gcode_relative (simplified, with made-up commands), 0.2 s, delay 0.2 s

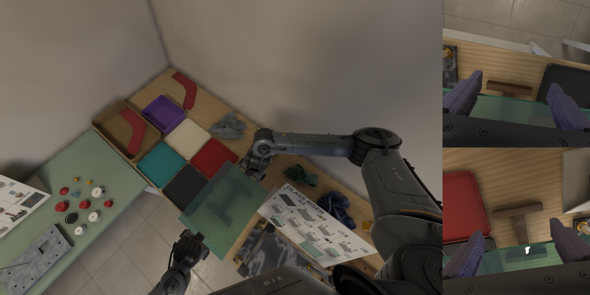R 356 -203 246, 0 -1 -100, -84 -55 1, 94. L 151 109 244, 0 1 -100, 83 55 0, 94. Base. Head -17 68. Camera 215 -17 1026, 36 -11 -92, -30 -96 0

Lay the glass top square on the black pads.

T1 G91 G1 X-0.7 Y1.6 Z2.6
T2 G91 G1 X-2.0 Y3.2 Z2.2
